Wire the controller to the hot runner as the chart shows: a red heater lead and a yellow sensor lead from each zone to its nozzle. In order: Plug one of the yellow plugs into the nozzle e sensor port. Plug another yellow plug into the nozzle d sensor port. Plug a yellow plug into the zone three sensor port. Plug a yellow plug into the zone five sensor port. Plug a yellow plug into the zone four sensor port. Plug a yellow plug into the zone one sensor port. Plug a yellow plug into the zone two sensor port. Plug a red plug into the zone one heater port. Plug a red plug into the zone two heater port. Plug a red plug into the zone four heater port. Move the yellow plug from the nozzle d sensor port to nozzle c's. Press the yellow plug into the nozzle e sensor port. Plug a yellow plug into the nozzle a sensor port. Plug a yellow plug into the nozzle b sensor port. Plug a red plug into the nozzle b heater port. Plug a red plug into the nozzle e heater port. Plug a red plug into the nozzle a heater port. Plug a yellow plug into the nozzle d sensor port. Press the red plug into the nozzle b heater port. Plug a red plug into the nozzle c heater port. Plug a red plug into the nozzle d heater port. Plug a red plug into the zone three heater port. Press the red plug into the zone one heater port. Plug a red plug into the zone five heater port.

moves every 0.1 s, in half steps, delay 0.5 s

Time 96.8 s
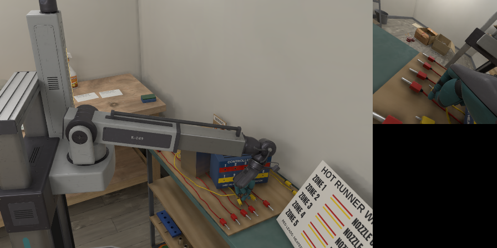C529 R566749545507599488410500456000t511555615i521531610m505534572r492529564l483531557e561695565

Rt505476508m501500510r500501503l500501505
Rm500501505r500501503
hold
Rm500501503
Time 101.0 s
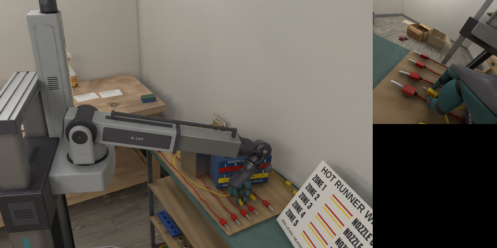C529 R561751547510598482405504468006t515529622i516563622m506536586r491532578l482532570e557698566

Ri500499500
Ri501496499
Ri501495499
hold
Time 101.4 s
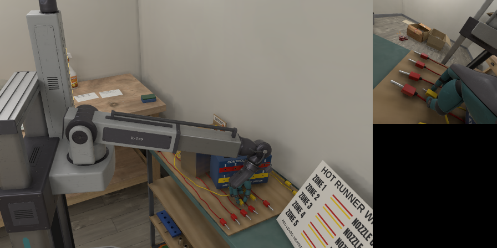C529 R561751547510598482405504468005t515529622i516560622m506536586r491532578l482532570e557698566

Ri499504501
hold
Ri499503501
Ri500498500
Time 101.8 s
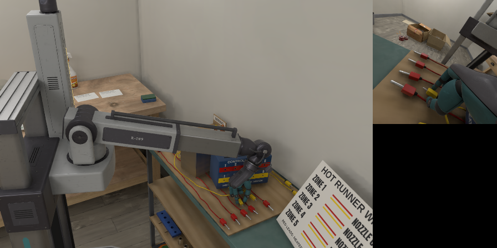C529 R561751547510598482405504468006t515529622i516563622m506536586r491532578l482532570e557698566

Ri501496499
Ri501495499
hold
Ri499504501
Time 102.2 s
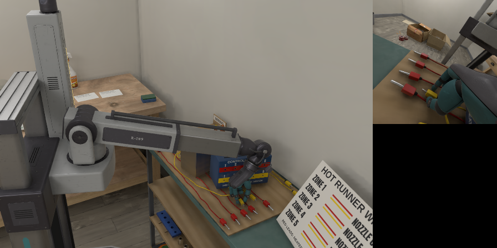C529 R561751547510598482405504468006t515529622i516563622m506536586r491532578l482532570e557698566

hold
Ri500503501
Ri501497500
Ri501496499
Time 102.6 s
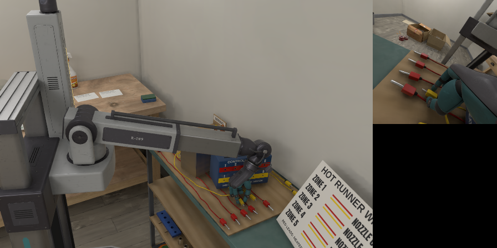C529 R561751547510598482405504468004t515529622i516559622m506536586r491532578l482532570e557698566

Ri500495499
hold
Ri500499500
Ri501497499
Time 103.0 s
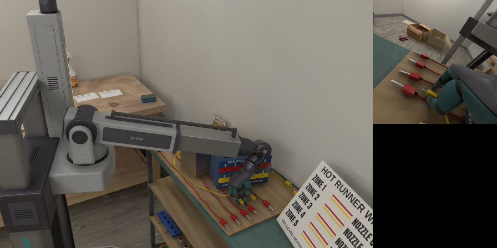C529 R561751547510598482405504468006t515529622i516563622m506536586r491532578l482532570e557698566

Ri501496499
hold
Rt500507499i500499500r500499499
Rt502525491i503482493m500499497r500499497l501500498
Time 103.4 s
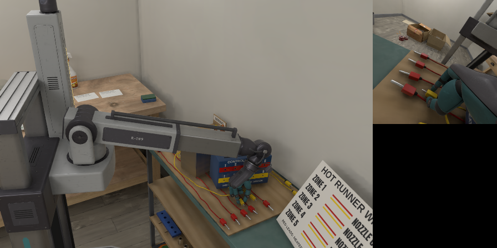C529 R561751547510598482405504468003t515529622i516558621m506536586r491532578l482532570e557698566

Rt505540480i507467482m500498496r500499496l502499496
Rt507546472i509461474m500498496r500499496
Rt507546472m500498496r500499496l502500496
Rt507547472i509462474m500498496r500499496l502500496
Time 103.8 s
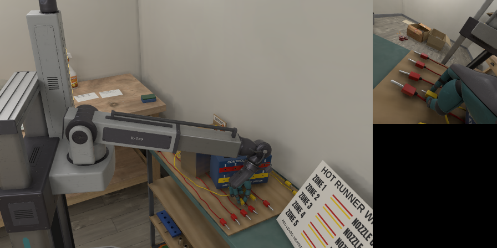C529 R561751547510598482405504468002t515529622i517555621m506536586r491532578l482532570e557698566

R498498499i509462473m500499496r500499496l501499496
R500496500t508548471m500499496r500499496l501499496
R501498498i509461472m501499496r500499496l501499496
R503498495t512547471m501499496r500499496
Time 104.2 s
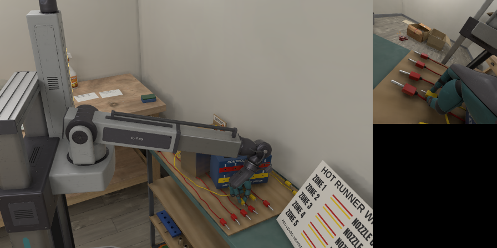C529 R562751547510598482405504468000t515531622i517552620m506535583r491531575l483531567e557697566

Rt515546472i509461472m500499496r500499496l500500498
R502500494t517545472m500499496r500500496l500501499
R502500494t522545474i508467474m500500496r500500496l500501499
R502500494t511525485i502489490l500501499
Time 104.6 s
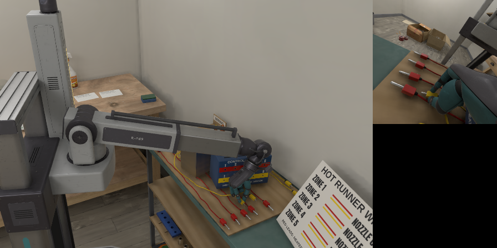C529 R561751546510598482405504468000t511532622i517552620m506533578r492530571l483530562e557697566

R503500495t510522488i502491492m499499499r500500497
R500500500i502492493r500500497
Rt510524485
hold
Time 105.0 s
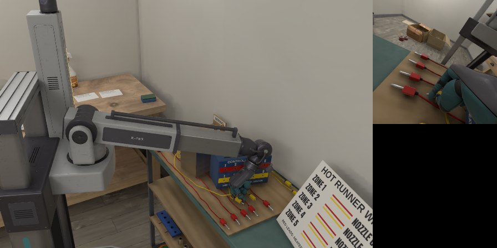C529 R562751546510598482405503468000t509554613i522527607m507534571r492528567l483530558e558697566

Rm500498498
hold
Rt508525485m500498498
hold
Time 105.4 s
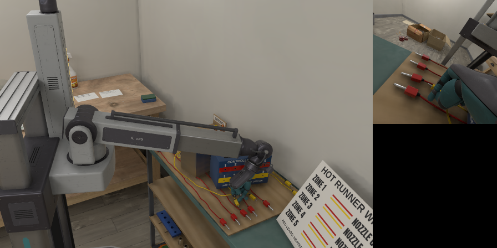C529 R562751545510598482405503468000t511554613i522527607m508534572r492529565l483531557e558697565

Rm500498498
Rm500498498
hold
Rm499498498
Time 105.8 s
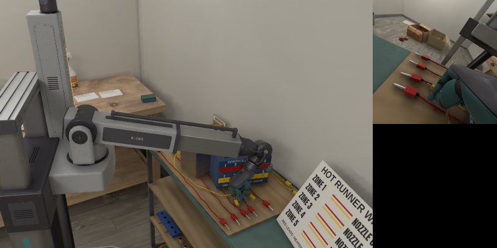C529 R562751545510598482405503468000t513554613i522527606m507535572r492529564l483531556e558697565

R501498498t509524485i501494495m499499499r500500499
R501492498502498501500t505512494i498506505m499498503r500500503l500501504
R499486497504496501500t500489504i495528514m499499509r499501509l500499508
R496478495509494501500t497476507i493540516m499500508r499501508l499501509
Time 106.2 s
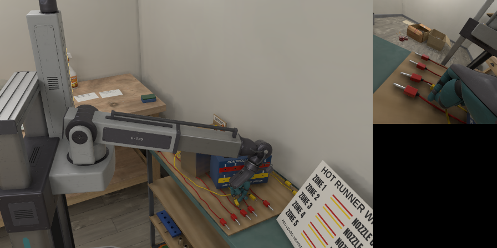C529 R562751545510598482405503468000t513553614i522527606m507536574r492529564l483531556e558697565

R497474493509492501500t498477506
R497472493508490503500i495529508m500500507r500501503l500501503
R497474493508492503500t506491502m500501506r500501503l500501502
R498480496506494502500t505496501m500501505r500501503l500501502
R499488497504496501500r500501503l500501502
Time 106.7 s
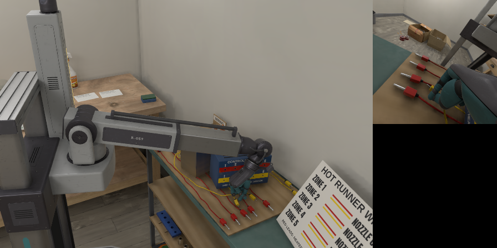C529 R561749545510598484406504466000t511549615i520535612m506536575r492529570l482530562e557695565

Rl501500504
Rr500501502
Rl500500502
R500500500l500500501
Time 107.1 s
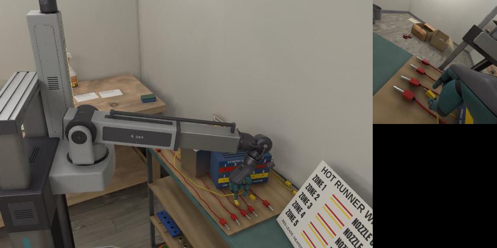C529 R561743544509599491408505460010t513528621i515568623m506536584r491530575l482532566e556689562

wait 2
Rt500498500i500503500m500500502
Rt500489502i502513500m499508514
Rt500477502i504524499m499525529
Rt501472501i507528497m498555533
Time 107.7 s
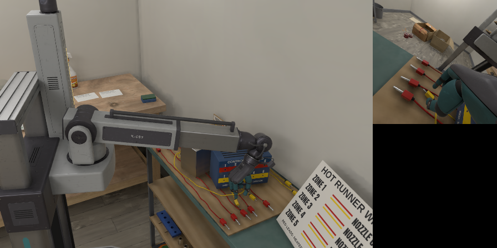C529 R560742544509599492409505459012t515526622i515569623m506537586r491532579l482532570e555688561

Rt500474498i506523496m500555523
Ri505513497m501540508
Rm502521499
hold
Rt500501500i501499500m501501499
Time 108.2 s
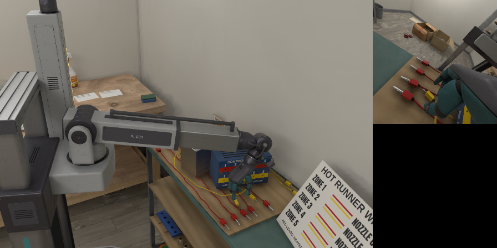C529 R560742544509599492409505459043t515511624i517586623m505551608r491532579l482532570e555688561

Rt500505500i500496501m500495500
Rt500508500i500493502m500491500
Rt500510500i500491502m500490500
Rt500511500i500493502m500489500
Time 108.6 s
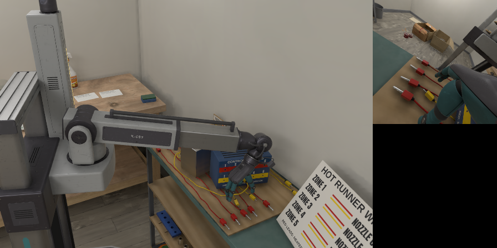C529 R560742544509599492409505459093t515491622i523604619m506602623r491532579l482532570e555688561

Rt500511500i500493502m500489500
Rt500511500i500492501m500489500
Rt500509500i500490501m500489500
Rt500507500i500490500m500489500
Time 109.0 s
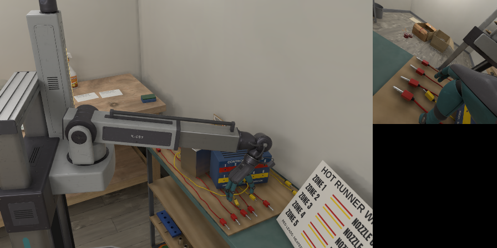C529 R560742544509599492409505459086t515497622i524598621m506597623r491532579l482532570e555688561

Rt500505500i500490500m500488500
Rt500505500i500489500m500495500
Rt500506500i500489500m500495500
Rt500507500i500495500m500497500
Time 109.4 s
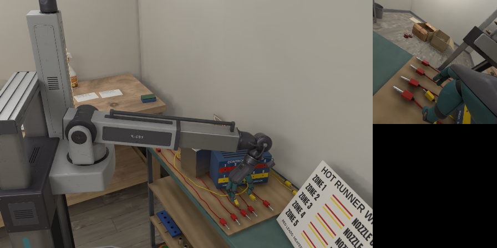C529 R560742544509599492409505459065t515508622i524590623m506585623r491532579l482532570e555688561

Rt500507500i500496500
Rt500498500i500499500m500499500
Rt501511497i499490499m500492498r500499497l501500499
Rt500502500i500499500m500499500r500500499l500500501
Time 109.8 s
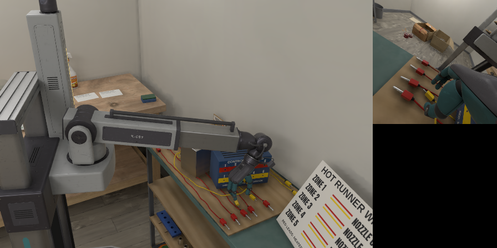C529 R560742544509599492409505459042t515517622i524575623m506572623r491532579l482532570e555688561

Rt500508498i500498499m500497499l500501500
Rt499499501i501504500m500504501l500501501
Rt500499501
Ri500502501
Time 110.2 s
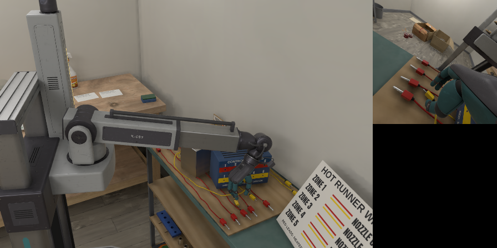C529 R560742544509599492409505459033t515522622i524570623m506569623r491532579l482532570e555688561

hold
hold
R497510501500506500500
R492518502498512499500
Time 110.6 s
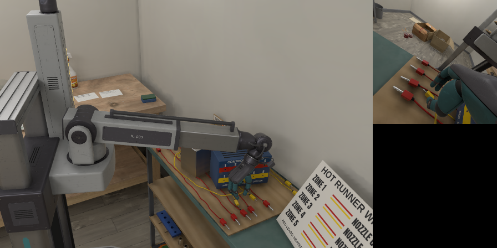C529 R560742544509599492409505459025t515528621i524568622m506567622r491532578l482533570e555688561

R490520500498514499500
R492520502498512499500
R494512501500508500500
hold
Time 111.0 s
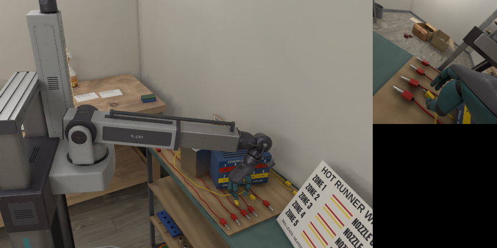C529 R560742544509599492409505460028t515526622i524569623m506569623r491532578l482533570e555688561

R501500498
hold
R501502498
R503510499
